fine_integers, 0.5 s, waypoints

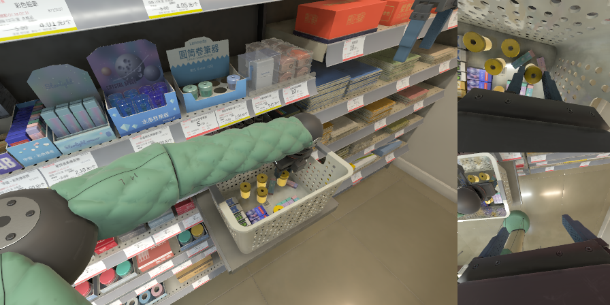R 574 -492 1376, 0 0 -100, 0 -100 0, 110. L 690 -284 1021, 22 -9 -97, -14 -99 6, 36. Camera 417 97 1533, 61 -39 -69, -58 -81 -5
57438,-49221,137637,-31402,-2,32,11000,68999,-28420,102113,30404,-2074,3537,3649

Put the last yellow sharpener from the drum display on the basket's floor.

57400,-49271,137635,-31396,-7,41,11000,68906,-28414,99178,30250,-2043,3632,3583
